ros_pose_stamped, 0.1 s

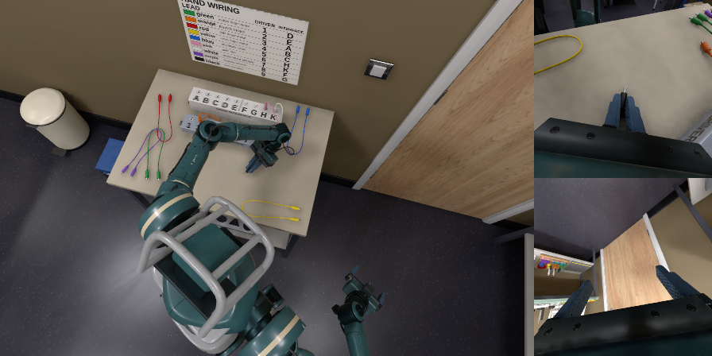R 410 -329 99, 71 0 -71, 0 100 0, 110. L 411 287 16, -70 8 -71, 12 99 0, 10. Base. Camera 63 -134 1344, 26 24 -93, 74 -68 3
right_pose: {position: {x: 0.4099, y: -0.3292, z: 0.0985}, orientation: {x: -0.002, y: 0.924, z: 0.001, w: 0.383}}
right_gripper: {position: 0.1100}
left_pose: {position: {x: 0.4110, y: 0.2866, z: 0.0156}, orientation: {x: -0.055, y: -0.922, z: -0.023, w: 0.382}}
left_gripper: {position: 0.0101}
base: {forward: 0.0000, left: 0.0000, turn_left: 0.000}

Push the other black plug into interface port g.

left_pose: {position: {x: 0.4120, y: 0.2860, z: 0.0348}, orientation: {x: -0.056, y: -0.928, z: -0.020, w: 0.368}}
left_gripper: {position: 0.0000}
base: {forward: -0.0001, left: 0.0002, turn_left: 0.000}
